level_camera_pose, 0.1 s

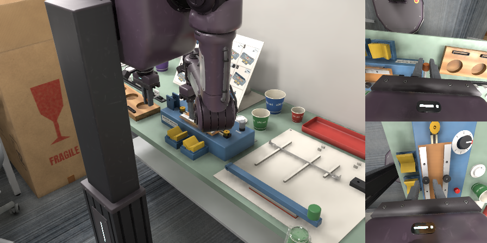R 13 667 1139, 0 100 -1, 77 0 63, 34. L -168 671 1255, 0 100 -1, -64 0 77, 17. Base. Camera 779, -3 52 85, 100 6 0
R503667535500600499577500563034 L458668564500600499436500577017 B500500500

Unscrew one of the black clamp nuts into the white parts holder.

R503668535500600500577500563034 L458668564500600500436500577000
